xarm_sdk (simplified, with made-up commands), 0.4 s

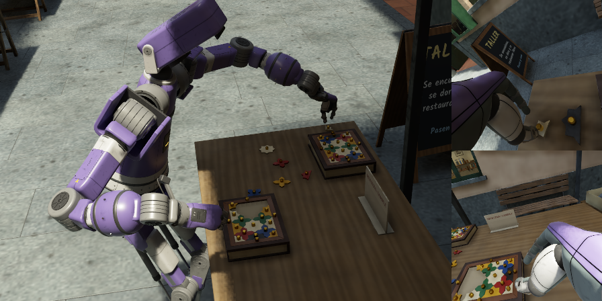R 336 -346 212, -5 71 -70, 100 6 0, 15, tips 15 26 124, 15 68 125, 6 44 74, -10 40 66. L 507 555 53, 0 0 -100, -52 -85 0, 13, tips 15 -27 125, 15 -66 125, 6 -44 74, -10 -40 66. Base. Camera 798 -1457 1135, -30 80 -51, 95 30 -9
right.set_servo_cartesian([335.5, -346.3, 212.1, 180.0, -45.2, 93.7])
right.set_gripper_position(131)
right.move_thumb(15.1, 25.9, 124.4)
right.move_index(15.5, 67.7, 125.4)
right.move_middle(6.5, 43.7, 74.1)
right.move_ring(-10.0, 40.2, 65.7)
left.set_servo_cartesian([506.9, 555.4, 52.8, 179.9, 0.1, -31.4])
left.set_gripper_position(114)
left.move_thumb(14.8, -26.9, 124.7)
left.move_index(15.5, -65.6, 125.2)
left.move_middle(6.3, -43.9, 74.5)
left.move_ring(-10.2, -40.3, 66.0)
base.move(0.0, 0.0, 0.0)

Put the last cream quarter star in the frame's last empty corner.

right.set_servo_cartesian([335.3, -346.4, 212.2, 180.0, -45.2, 93.7])
right.set_gripper_position(127)
right.move_thumb(14.8, 25.8, 124.4)
right.move_index(15.3, 68.1, 125.3)
right.move_middle(6.4, 43.8, 74.3)
right.move_ring(-9.9, 40.3, 65.4)
left.set_servo_cartesian([507.0, 554.5, 37.4, 179.9, 0.1, -31.4])
left.set_gripper_position(115)
left.move_thumb(14.9, -26.8, 124.7)
left.move_index(15.4, -65.9, 125.2)
left.move_middle(6.3, -43.8, 74.5)
left.move_ring(-10.3, -40.4, 65.3)
